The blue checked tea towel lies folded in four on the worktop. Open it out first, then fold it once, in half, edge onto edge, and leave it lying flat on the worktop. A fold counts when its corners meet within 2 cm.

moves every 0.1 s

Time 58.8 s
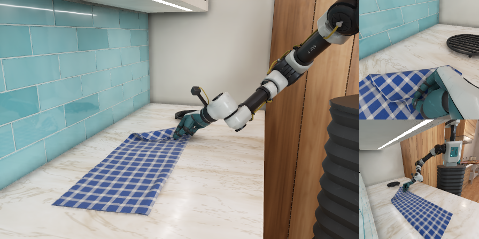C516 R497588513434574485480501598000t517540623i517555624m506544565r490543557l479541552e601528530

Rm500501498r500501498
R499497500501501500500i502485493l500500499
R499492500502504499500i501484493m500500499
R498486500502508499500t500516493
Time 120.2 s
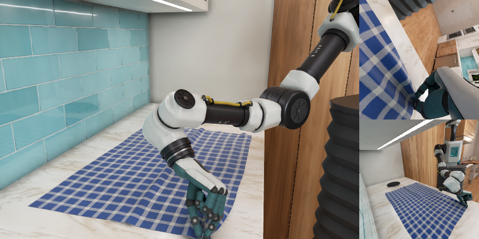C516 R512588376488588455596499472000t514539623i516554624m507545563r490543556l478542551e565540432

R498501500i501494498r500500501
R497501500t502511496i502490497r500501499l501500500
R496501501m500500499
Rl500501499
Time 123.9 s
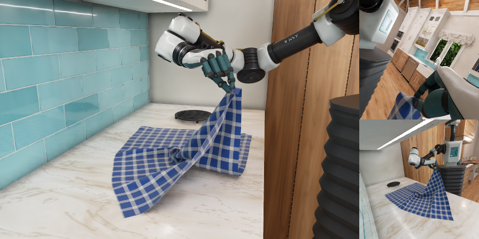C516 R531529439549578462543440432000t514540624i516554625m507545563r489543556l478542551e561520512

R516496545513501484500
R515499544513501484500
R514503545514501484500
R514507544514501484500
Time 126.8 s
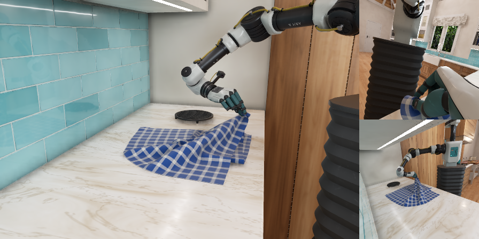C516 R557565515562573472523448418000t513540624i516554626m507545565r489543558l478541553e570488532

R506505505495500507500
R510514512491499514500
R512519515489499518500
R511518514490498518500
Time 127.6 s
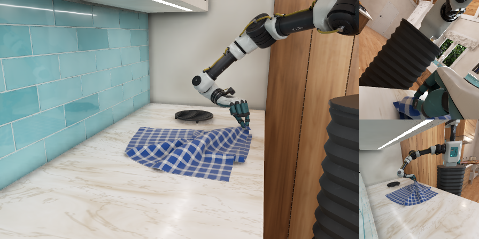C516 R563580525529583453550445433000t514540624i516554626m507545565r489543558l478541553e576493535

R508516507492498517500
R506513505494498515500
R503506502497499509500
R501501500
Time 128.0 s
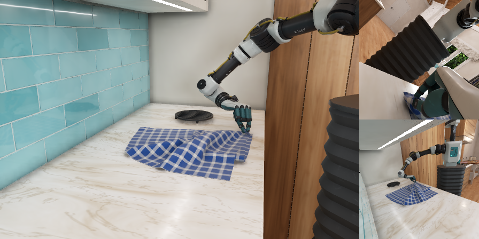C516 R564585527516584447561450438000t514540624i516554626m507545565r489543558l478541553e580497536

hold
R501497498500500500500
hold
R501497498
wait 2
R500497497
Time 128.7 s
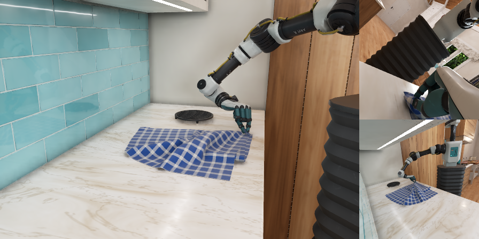C516 R564585528516584447561450438000t514540624i516554626m507545565r489543558l478541553e581497536

hold
hold
hold
R498490495503500493500
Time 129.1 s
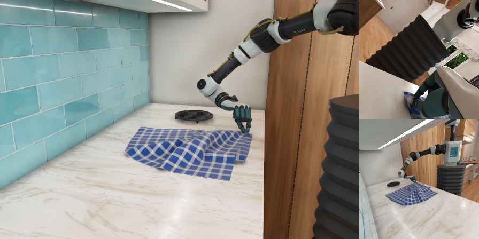C516 R564585527516584448560450438000t514540624i516554626m507545565r489543558l478541553e581497536

R496483491507501485500
R495479489509501482500
R496479488509501481500
R497479488510501481500
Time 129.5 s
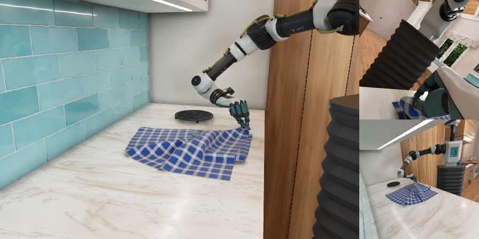C516 R562579524534583456548444432000t514540624i516555626m507545565r489543558l478541553e577495535

R497479489510501482500
R497478488511501482500
R496478487511501483500
R496478486511500483500
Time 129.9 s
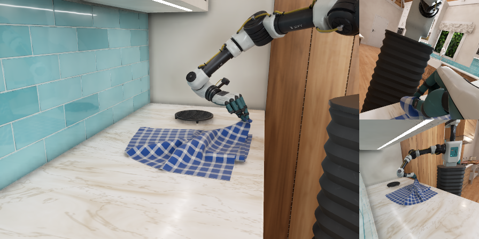C516 R561570520556577469531446422000t514540624i516555626m507545565r489543558l478541553e574491533

R496477485512500483500
R497478484512500484500
R497477483513500484500
R497477482513499484500
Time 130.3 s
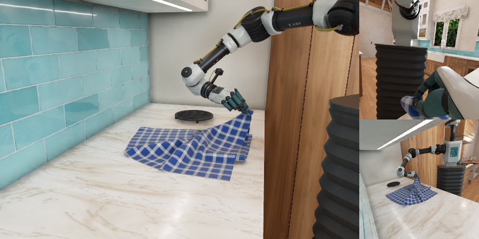C516 R559562515573566482520454413000t514540624i516555626m507545565r489543558l478541553e571488532

R496475480514499484500
R496474477514498485500
R496472475515497486500
R496469472515496488500e493486495
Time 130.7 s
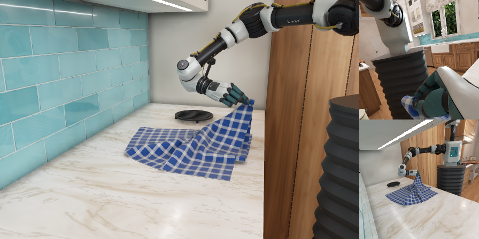C516 R558553508584553495515466407000t514540624i516555626m507545565r489543558l478541553e568484531

R495466468515496489500
R494462464513496492500
R495460462511495495500t502507498i501493497e500492499
R495459461508496498500t502509497i501491497m500500499l500500499e503498502
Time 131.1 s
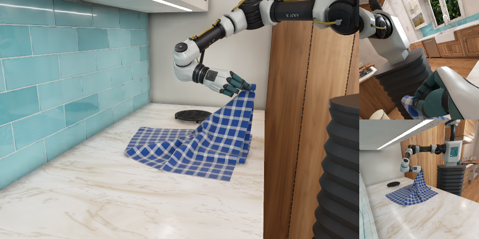C516 R555537493590542511520484403000t514540624i516555625m507545565r489543558l478541553e566478529

R494460460505498501500t502511496i502489496r500500499e508513506
R494460460502500503500t502512496i502488495m500500498
R493458457499502504500t503514495i503486494
R492458456497504505500r500501499l500501499
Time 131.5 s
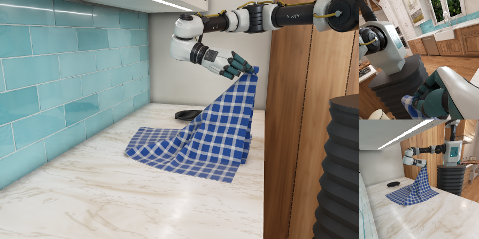C516 R551521476588547512521487403000t514541624i517554625m507545563r490543557l478541552e568483531

R492459454495506505500
R491464452492509505500
R490469449491511504500
R489485449491511502500
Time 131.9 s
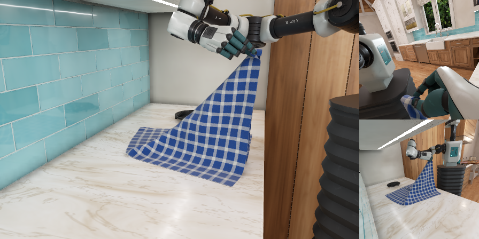C516 R548508457584554498511479403000t515541624i518554625m507545563r490543556l478542551e566495528

R488503450491511501500
R489519457493510500500
R491526466495509500500
R494528474496507500500
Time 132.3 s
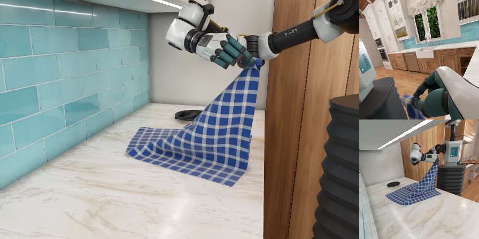C516 R543515441583553483500470404000t515541624i518554625m507545563r490543556l478542551e563512519

R496524480497506500500
R498515488
Rt502512496i501488495
R500500498t501508497i499492497
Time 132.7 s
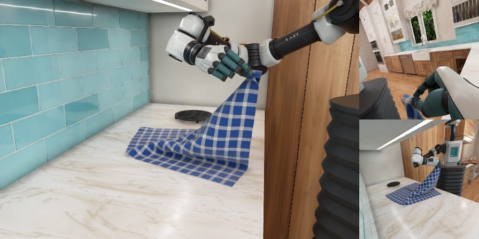C516 R542520437582553479496468405000t515541624i518554625m507545563r490543556l478542551e564519516

Rt501506498i499494498
R501499499m499500501r500499501l501499501
hold
Rm500500502r500499501
Rr500500501l501500501
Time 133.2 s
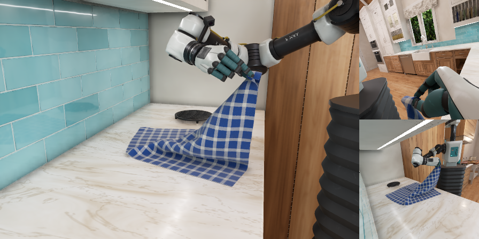C516 R542521437582553479496468405000t514540624i516555626m506545564r490542557l478541552e564519516

R503501507498498501500
R506506520495495503500
R509511532492493504500
R511514539490491505500
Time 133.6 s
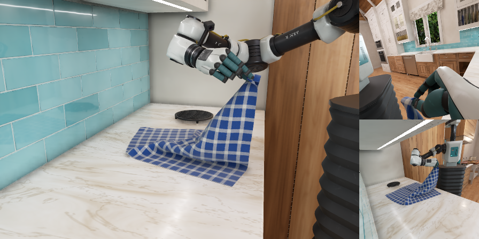C516 R544523444582554480502463407000t514540624i516555626m507545565r490542558l479541552e566514521

R511517540490491505500
R511519539490492505500t502508498i501492497
R511521537489493505500t502509497i501490496m500500499r500500499l500500499
R511523536489494506500t503511497i502489496m500500498
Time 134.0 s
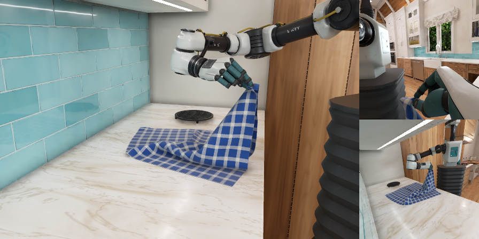C516 R548532460580557480515450415000t514541624i516555625m507545565r490542558l479541552e570503528

R510525535489495507500t502512496i502487496r500501498
R510526534489496507500t503513495i503486495
R510526534489496508500t503514495i503485494
R510526533490497508500t503515495
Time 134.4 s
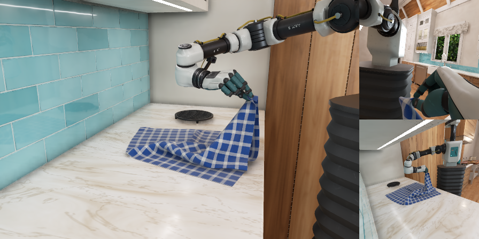C516 R551541472576561476523440423000t514541624i517554626m507545563r490543556l478541551e572497531

R510527532490498509500
R510528532490499510500i501485494l500501499
R509528530490499512500
R509529528490500513500
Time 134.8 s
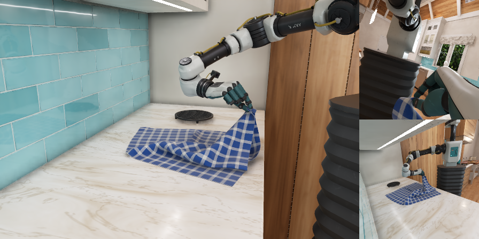C516 R555555487566567467534433434000t513541624i516555626m507545563r490543556l478542551e573494532

R509530526490500515500
R509531525491500516500
R509531522493501518500
R509532519493501519500
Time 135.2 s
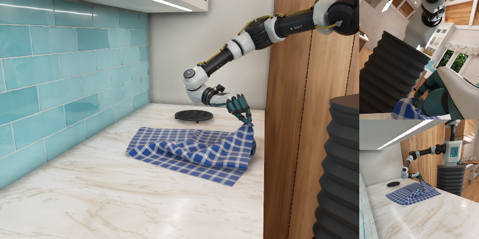C516 R557567496553574458546433442000t513541624i516555626m507545563r490543556l478542551e575494533

R508531517494501519500
R507530515495501519500
R506525512497501518500
R505520509498500515500
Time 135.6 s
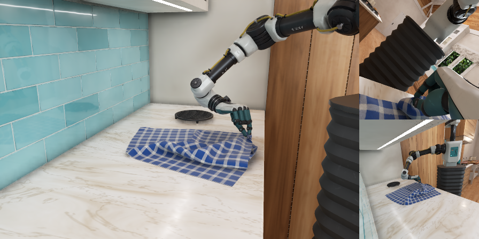C516 R559582504529582450563445446000t513541624i516555626m507545563r490543556l478542551e576494534

R503512505499500510500
R501504502t502510497i502488496m500500499
Rt502506498i501492497l501499501
Rm500500501r500499501
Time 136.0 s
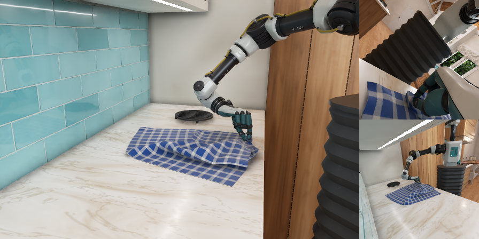C516 R560585506522583449568450446000t513541624i516555626m507545563r490543557l478541551e576494535

Rt502507498
Ri501492498m500500502r500499501l500500501
Rt502501499i501497499m500499503r500499502l500500502
Rt502493500i500505499m500500504r500499503l501499503
Rt502488500i499511500m499499508r500498507l501498506
Rt501488500i498511500r500499506l500499503
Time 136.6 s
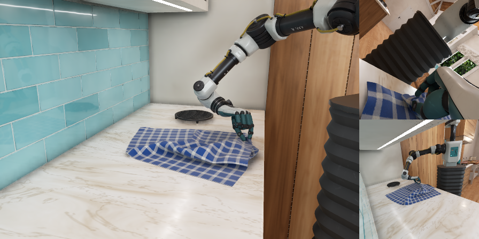C516 R560585506522583449568450446005t515533624i516562626m506544571r490540562l479539556e576494535

Rt500493500i499506500m500500505
Rt500495501m500500502r500500502l500500502
Rt500496501r500500502l500500502
R500497500500500499500t500488500i500507500
R498490503500502494500t500485500i500508500l501500501
